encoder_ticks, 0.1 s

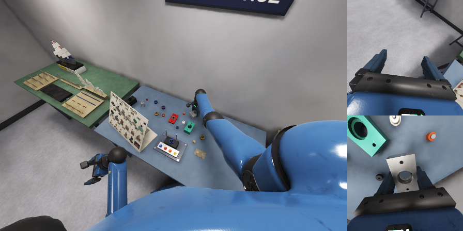R joints 13 47 31 0 -78 62, 657 -353 846, 0 0 -100, 97 26 0, 56. L joints -8 -16 130 -59 -110 -106, 321 365 1001, 0 82 -57, 100 0 0, 94. Torso joints 729. Base. Camera 103 -18 1646, 58 -14 -80, -24 -97 0
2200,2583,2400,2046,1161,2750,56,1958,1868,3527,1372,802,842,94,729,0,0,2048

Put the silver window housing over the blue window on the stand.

2202,2556,2474,2046,1115,2766,46,1958,1867,3528,1372,802,842,94,729,0,0,2048
